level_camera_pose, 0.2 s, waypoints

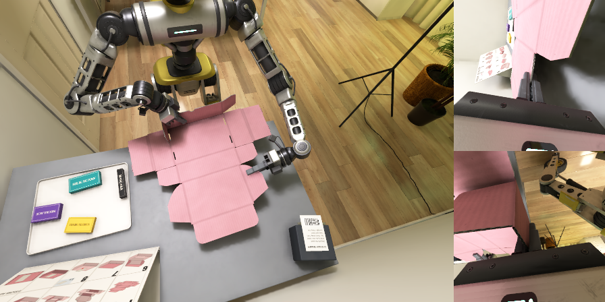R -137 682 515, 49 86 16, -31 1 95, 3. L 134 715 303, -87 39 -30, 38 92 9, 2. Base. Camera 801, 6 87 48, 100 -6 0
R466670379549586516469501595003 L533679326413539470538592509002 B500500500

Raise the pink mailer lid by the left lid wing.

R466673378549586513469503595000 L533677326414538466542591494000
